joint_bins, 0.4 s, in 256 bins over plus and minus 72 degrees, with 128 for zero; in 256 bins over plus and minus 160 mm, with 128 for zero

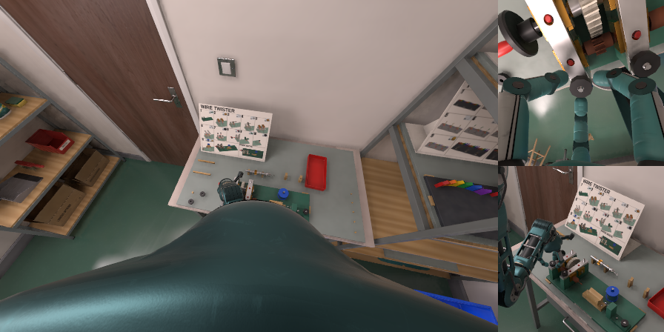R joints -19 -12 115 7 -64 169, 356 111 123, 0 0 -100, -87 -49 0, 36, tips 0 -27 152, 23 13 152, -23 13 152. Torso joints 834. Base. Camera 96 4 912, 50 3 -87, 7 -100 0

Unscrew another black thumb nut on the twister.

128 128 128 128 128 128 48 128 132 128 125 126 128 131 126 128 128 128 128 128
